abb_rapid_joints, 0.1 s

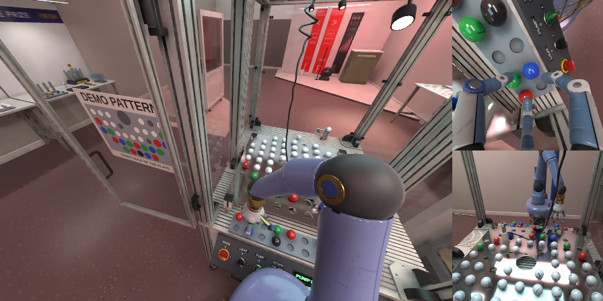R joints -15 23 20 128 -15 31 -74, 363 187 90, 1 0 -100, -49 87 -1, 54, tips 0 -35 146, 30 17 146, -30 17 146. Torso joints 542. Base. Head 20 39. Camera 20 180 778, 73 27 -63, 34 -94 0
MoveAbsJ [-14.6,22.9,19.6,127.9,-15.5,30.8,-73.5], vmax, fine, tool0;
g_MoveTo 53.8;
Set_thumb [0.0,-34.9,146.2];
Set_index [30.0,17.4,146.0];
Set_middle [-30.5,17.4,146.4];
Set_torso [542.0];
Set_base [0.0,0.0,0.0];
Set_head [20.1,39.0];

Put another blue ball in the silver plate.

MoveAbsJ [-16.8,25.9,17.9,129.2,-17.7,26.7,-70.8], vmax, fine, tool0;
g_MoveTo 53.6;
Set_thumb [0.0,-35.0,146.1];
Set_index [29.5,17.4,145.9];
Set_middle [-30.1,16.8,146.3];
Set_base [0.2,0.1,0.0];
Set_head [20.0,39.0];
